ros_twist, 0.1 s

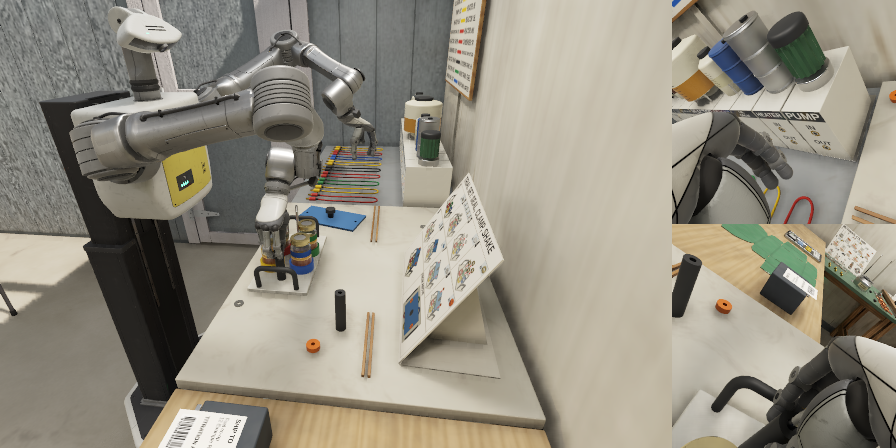R 384 -102 97, 0 -3 -100, -11 -99 3, 15, tips 16 33 134, 26 65 135, 7 64 135, -11 47 60. L 569 380 217, 0 -1 -100, -64 -77 1, 61, tips 12 -12 134, 25 -89 136, 6 -89 135, -11 -43 71. Base. Camera 650 -870 583, -13 88 -46, 99 13 -2

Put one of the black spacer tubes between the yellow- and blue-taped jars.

right_twist: {linear: {x: 0.000, y: 0.000, z: 0.000}, angular: {x: 0.00, y: 0.00, z: 0.00}}
right_gripper: {position: 0.013}
right_thumb: {thumb_x: 0.000, thumb_y: -0.060, thumb_z: 0.010}
right_index: {index_x: 0.001, index_y: 0.030, index_z: 0.010}
right_middle: {middle_x: 0.000, middle_y: 0.030, middle_z: 0.010}
right_ring: {ring_x: 0.000, ring_y: 0.000, ring_z: 0.000}
left_twist: {linear: {x: 0.000, y: 0.000, z: 0.000}, angular: {x: 0.00, y: 0.00, z: 0.00}}
left_gripper: {position: 0.061}
left_thumb: {thumb_x: 0.000, thumb_y: 0.000, thumb_z: 0.000}
left_index: {index_x: 0.000, index_y: 0.000, index_z: 0.000}
left_middle: {middle_x: 0.000, middle_y: 0.000, middle_z: 0.000}
left_ring: {ring_x: 0.000, ring_y: 0.000, ring_z: 0.000}
cmd_vel: {linear: {x: 0.000, y: 0.000}, angular: {z: 0.00}}
